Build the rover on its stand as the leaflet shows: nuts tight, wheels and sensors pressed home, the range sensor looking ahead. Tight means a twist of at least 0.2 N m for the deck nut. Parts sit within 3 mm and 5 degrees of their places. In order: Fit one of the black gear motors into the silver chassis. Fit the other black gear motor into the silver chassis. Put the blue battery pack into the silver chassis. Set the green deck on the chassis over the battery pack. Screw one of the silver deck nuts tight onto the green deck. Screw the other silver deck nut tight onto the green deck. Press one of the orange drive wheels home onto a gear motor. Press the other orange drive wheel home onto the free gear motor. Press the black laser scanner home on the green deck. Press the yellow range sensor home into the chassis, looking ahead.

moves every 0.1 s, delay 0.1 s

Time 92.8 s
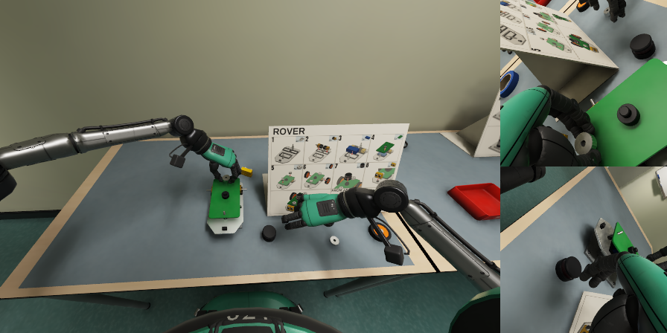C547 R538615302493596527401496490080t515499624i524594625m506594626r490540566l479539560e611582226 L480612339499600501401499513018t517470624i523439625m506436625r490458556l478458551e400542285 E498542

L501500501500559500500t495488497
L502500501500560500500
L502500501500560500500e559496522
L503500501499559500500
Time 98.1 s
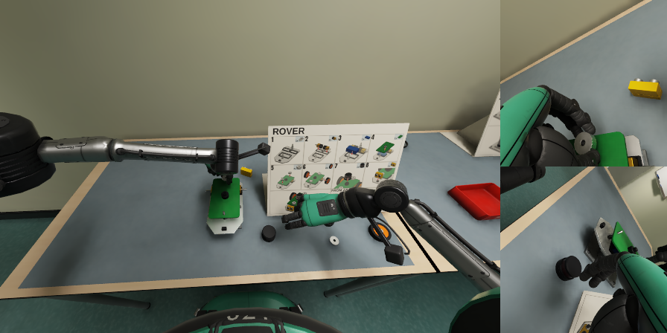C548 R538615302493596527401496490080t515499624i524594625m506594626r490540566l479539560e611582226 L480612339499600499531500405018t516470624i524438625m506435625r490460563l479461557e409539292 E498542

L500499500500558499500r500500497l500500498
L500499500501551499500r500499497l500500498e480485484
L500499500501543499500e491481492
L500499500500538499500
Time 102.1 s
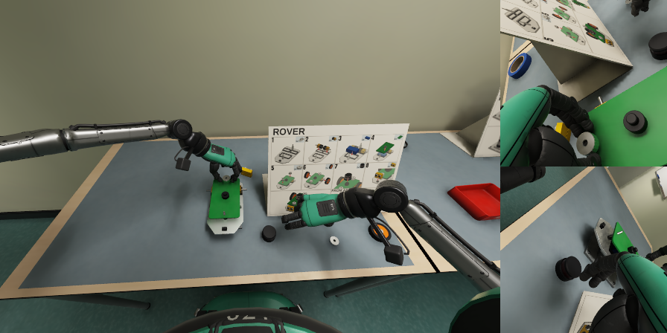C547 R538615302493596527401496490080t515499624i524594625m506594626r490540566l479539560e611582226 L480612339499600499402499479027t515474624i523433625m506433625r490458558l478460553e399538284 E498542

L501500498500468499500l500500502
L501499499500470500500r500501502e500485499
L501500499500469500500
L500500500500466500500i500499500r500500502l500500502
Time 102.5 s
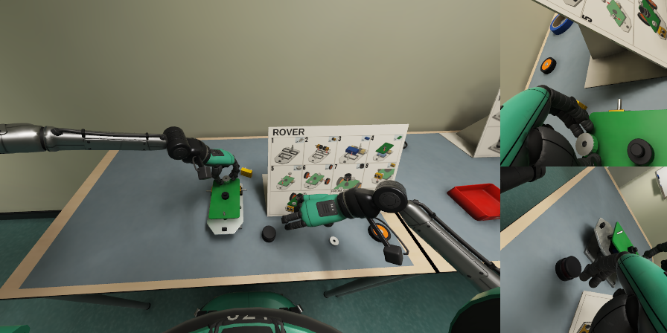C547 R538615302493596527401496490080t515499624i524594625m506594626r490540566l479539560e611582226 L480612339499600500422499438027t515474624i523433625m506433625r490459561l478460555e396529283 E498542

L500499501500463500500m500499500r500500502
L500499502500459500500r500500502
L500499502500451500500r500500502l500500502
L500500501500444500500t500501500r500500502e528513521
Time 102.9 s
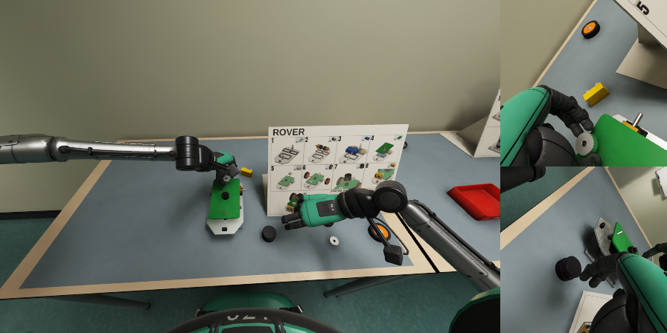C547 R538615302493596527401496490080t515499624i524594625m506594626r490540566l479539560e611582226 L480612339500600499465499406027t515474624i523432625m506432625r490459563l478460557e397533283 E498542

L501500500500441501500r500500502
L500500501500441501500e545513526
L500500500500441501500r500501501l501501501
L500500499499450501500
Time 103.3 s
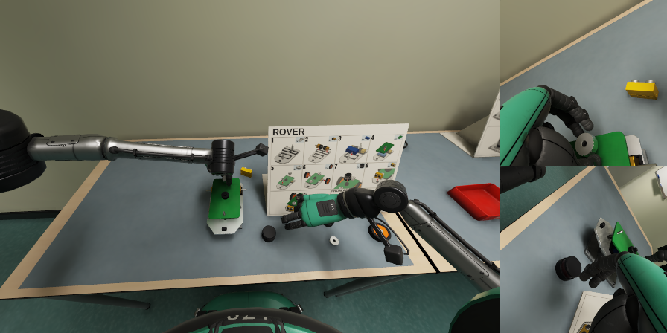C547 R538615302493596527401496490080t515499624i524594625m506594626r490540566l479539560e611582226 L480612340501600500546500411028t515475624i523432625m506432625r490459565l478460558e410538292 E498542

L500500498499471502500
hold
L499500499499498501500
hold
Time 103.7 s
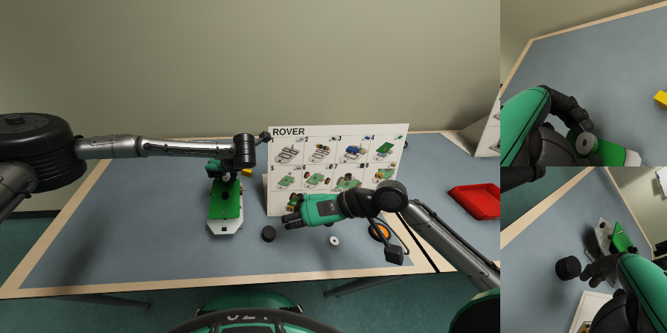C547 R538615302493596527401496490080t515499624i524594625m506594626r490540566l479539560e611582226 L480612339500600500574500433028t515475624i523432625m506432625r490460566l479461559e420543296 E498542

hold
L500500500500501500500t500496500i500504500m500504500
L500500500500502500500t500495500
Li500504500m500505500e499496500
L500500500500505500500t500496500i500504500m500502500
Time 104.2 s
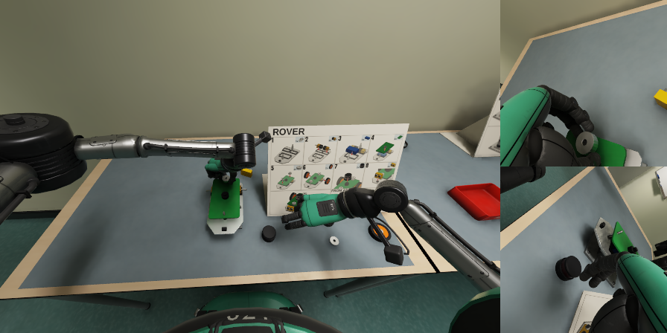C547 R538615302493596527401496490080t515499624i524594625m506594626r490540566l479539560e611582226 L480612339500600500574500432023t515472624i523435625m506434625r490460566l479461559e420543296 E498542

L500500500500523500500t500497499i500501499
L500500500500543500500t500492498i500502499m500503498r500499498l500500499e467488487
L500500499500554500500t501488496i499504498m500506497r500500497l500500497
L500499499500558499500r500500497l501500497e458485477
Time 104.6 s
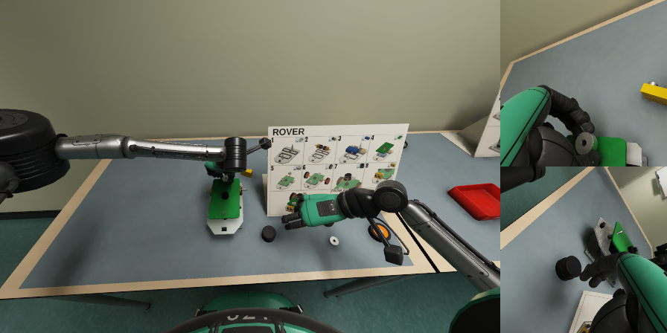C547 R538615302493596527401496490080t515499624i524594625m506594626r490540566l479539560e610582226 L480612339500600499549500413020t516471624i523437625m506435625r490460565l479461559e414539294 E498542

L500499500500559499500t500488497i500505499m500506498r500500497
L500499500501558499500t499489497r500500497l501499498e468485477
L500499500501550499500r500500497l500500498
L501499500500542499500i499504499r500500497l500500498e493480493
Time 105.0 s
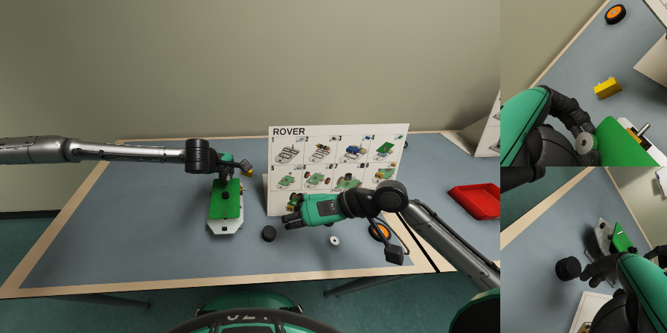C547 R538615302493596527401496490080t515499624i524594625m506594626r490540566l479539560e611582226 L480612339499600499470499405018t516470624i524438625m506436625r490460561l479461556e399534285 E498542

L501499500500538499500r500500497l500500498
L500499500500534499500
L500499501500531499500
L500499502501530500500t499490497i500502499m500505498r499499499l500499499e497518499
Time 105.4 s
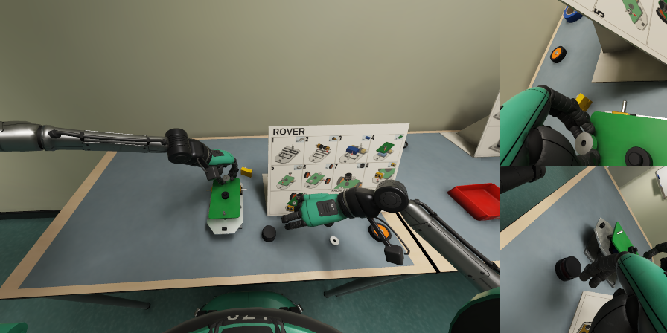C548 R538615302493596527401496490080t515499624i524594625m506594626r490540566l479539560e611582226 L480612338499600499424499435018t516470624i524438625m506436625r491460558l479460553e397526283 E498542

L501499501501530500500t499489497i499503499e495534498
L500499501500536500500t498487497r500499499l500499499e500543500
L500499501499543500500r500499499l500499499
L500499501499550499500
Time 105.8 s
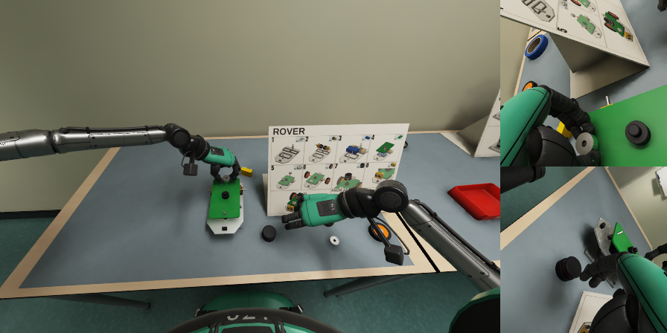C547 R539615302493596527401496490080t515499624i524594625m506594626r490540566l479539560e611582227 L480612339499600500403499475019t517471624i523438625m506436625r490459557l478459552e397537283 E498542

L500500501500555499500
L501500501500558500500r500498499
L501500501500560500500e554505527
L502500500499560501500
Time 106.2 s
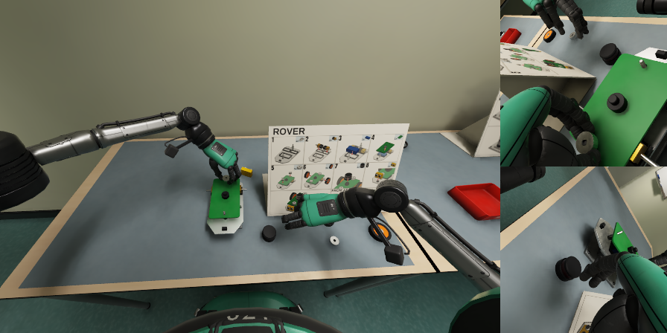C547 R539615302494596527401496490080t515499624i524594625m506594626r490540566l479539560e611582226 L480612339500600501412500547019t517470624i523437625m506436625r490458556l478458551e409546290 E498542

L502500500500560501500e559495521
L502500500500559501500t496489496m500506498
L502500499500559501500e550493511
L502500499499549502500
